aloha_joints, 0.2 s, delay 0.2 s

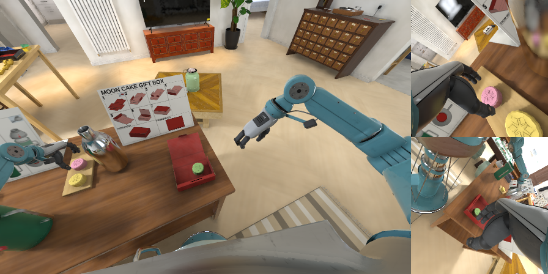R joints 51 55 -41 114 91 -85 -55, 410 -231 981, 14 -12 -98, -16 98 -14, 52, tips 16 14 124, 21 80 125, 4 81 125. L joints 39 50 -24 55 65 -47 -17, 556 537 834, 0 1 -100, -100 -1 0, 75, tips 15 -2 124, 21 -92 125, 4 -91 125. Torso joints 335. Base. Camera 133 -13 1386, 63 -11 -77, -17 -99 0
[0.678, 0.873, -0.418, 0.957, 1.129, -0.824, -0.305, 0.78, 0.015, -0.002, 0.124, 0.021, -0.092, 0.125, 0.004, -0.091, 0.125, 0.883, 0.969, -0.721, 1.988, 1.585, -1.476, -0.962, 0.54, 0.016, 0.014, 0.124, 0.021, 0.080, 0.125, 0.004, 0.081, 0.125, 0.335, 0.000, 0.000, 0.000]

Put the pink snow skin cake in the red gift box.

[0.687, 0.797, -0.418, 0.817, 1.150, -0.747, -0.416, 0.77, 0.015, -0.001, 0.124, 0.021, -0.091, 0.125, 0.004, -0.092, 0.125, 0.883, 0.969, -0.721, 1.988, 1.585, -1.476, -0.962, 0.54, 0.015, 0.014, 0.125, 0.021, 0.081, 0.125, 0.004, 0.081, 0.125, 0.335, 0.000, 0.000, 0.000]
